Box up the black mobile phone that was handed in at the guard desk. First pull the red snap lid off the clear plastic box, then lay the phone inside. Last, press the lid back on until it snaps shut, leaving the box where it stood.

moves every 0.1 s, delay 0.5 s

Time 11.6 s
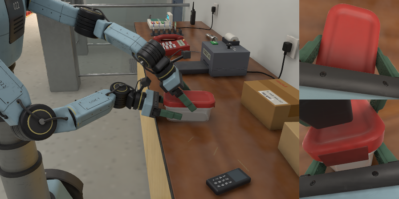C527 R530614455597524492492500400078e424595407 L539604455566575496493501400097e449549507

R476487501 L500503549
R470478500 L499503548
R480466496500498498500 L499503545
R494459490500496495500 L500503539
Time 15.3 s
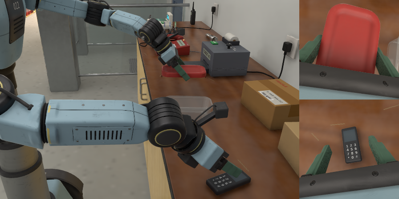C527 R543601371567568530541500409075e433554352 L540596499565575495493500400097e449548551

R500516500
R500512500
R500506500
hold
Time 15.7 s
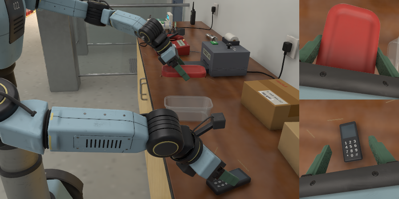C527 R543608372567568529540500408075e433557354 L540596499565575495493500400097e449548551

R500500500
R500500500500501500460
R500500500500501500460
R500500500500500501460
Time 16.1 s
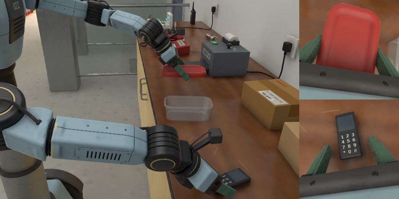C527 R543616371567568529539500408075e433561357 L540596499565575495493500400097e449548551

R500500500500499501460
R500500500500500500460
R500500500500500500490
R500500500500500500490
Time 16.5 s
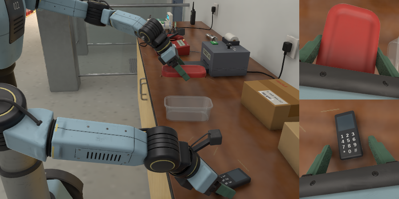C527 R543616372568568528539500408067e433561357 L540596499565575495493500400097e449548551

R500500500500500500490
hold
hold
hold
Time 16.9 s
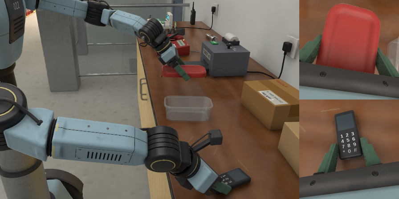C527 R543616372567568529539500408045e433561357 L540596499565575495493500400097e449548551

hold
R499495502
R499488505
R499476509
R498466514
R497460518
R496459523500501501500
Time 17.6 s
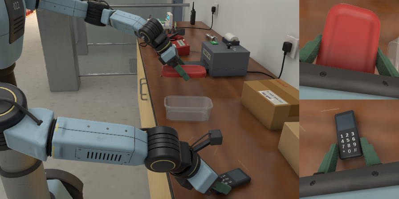C527 R543616372567568529539500408045e433561357 L540596499565575495493500400097e449548551

R494466532500503502500
R493475539500505503500
R492487544499507505500
R492495547499509506500
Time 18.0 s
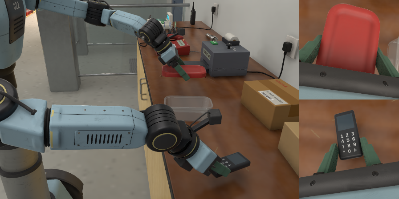C527 R542604376567568528539500408045e432556353 L540596499565575495493500400097e449548551

R492500548499509505500
R491501549499509505500
R491501548499509506500
R491500548499509506500
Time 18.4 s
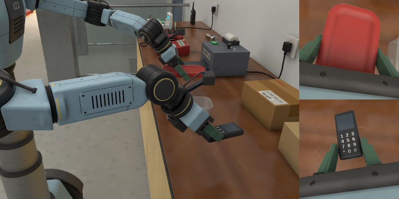C527 R540591391566571524533501406045e433551351 L540596499565575495493500400097e449548551

R491501548499509506500
R491501548499509505500e520500537
R491501547499509505500
R491501546499509506500
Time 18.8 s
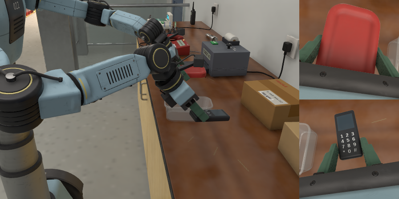C527 R537591413562577513519501402045e441553360 L540596499565575495493500400097e449548551

R492501544499508505500
R493500538499507504500
R494500527500505503500
R496500516
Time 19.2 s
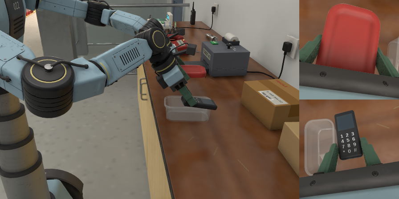C527 R533592434557582504505501400045e450555376 L540596499565575495493500400097e449548551

R499500507500501500500 L500500499
R500500502
L500500500
hold
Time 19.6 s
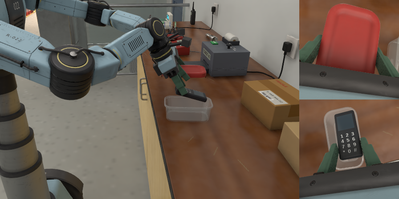C527 R530592452550586497493500400045e457554394 L540596499565575495493500400097e449548551

R500501500
R500505500
R499510500
R498517501500501500500
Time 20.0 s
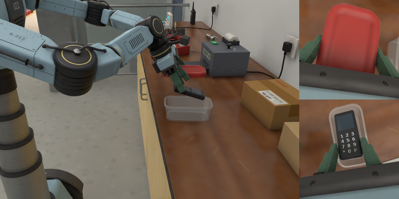C527 R530592455550587496491500400045e458554399 L540596499565575495493500400097e449548551

R499522501
R499522501
R499519500
R499515500
R500512500
